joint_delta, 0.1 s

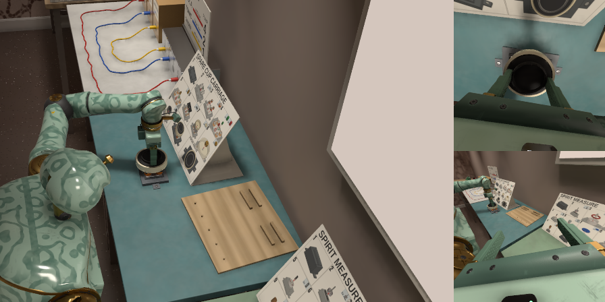R joints 44 49 70 143 -98 133 -40, 262 -312 325, 68 70 -22, 73 -63 24, 110. L joints 94 83 -74 107 -130 120 -24, 444 458 77, 0 0 -100, -13 -99 0, 68. Torso joints 224. Base. Camera 87 -950 1347, 31 69 -65, 94 -34 8

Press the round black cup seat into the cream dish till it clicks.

R499499501500500501498500 L500500500500500501500490 B500500500
